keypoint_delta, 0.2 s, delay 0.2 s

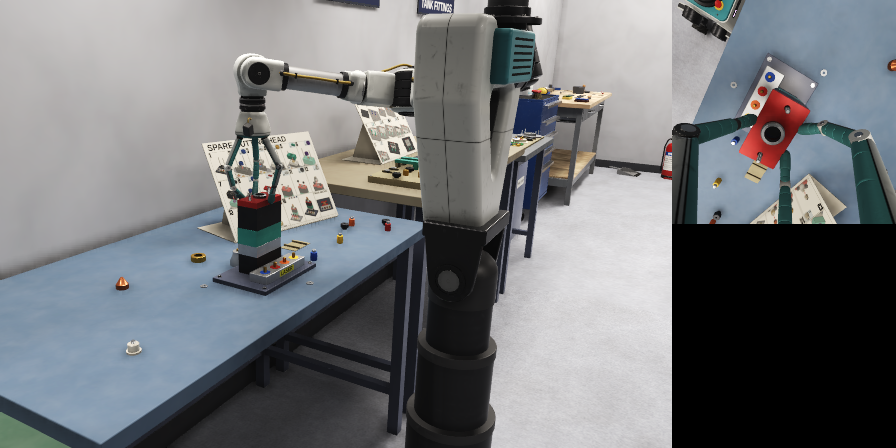R -187 354 1381, 0 100 -1, -87 1 49, 54, tips 0 -48 199, 20 15 198, -23 15 198. Base. Camera 548, 1 29 96, 100 -3 0

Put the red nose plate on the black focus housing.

R500501500552500469447501528t500471504i544520505m456521505 B500500500
